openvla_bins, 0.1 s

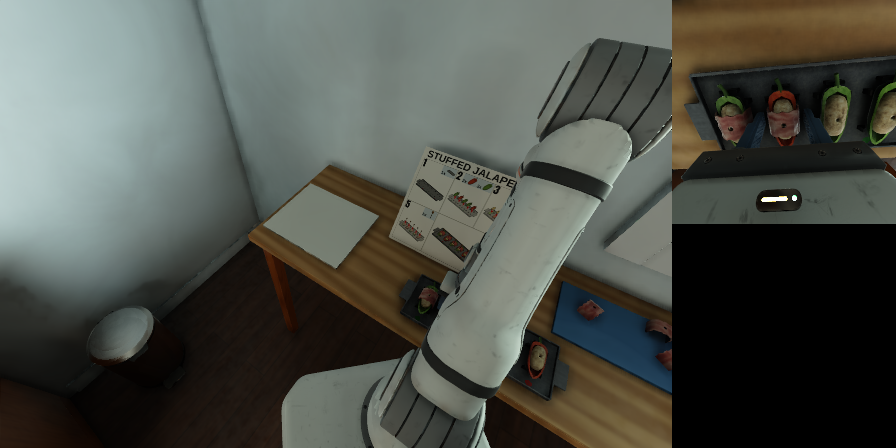R 305 227 767, 0 66 75, 83 42 -37, 55. Base. Head -9 48. Camera 1568, 0 -66 -75

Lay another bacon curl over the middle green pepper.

128 124 124 128 128 128 127 128 128 128 128 128
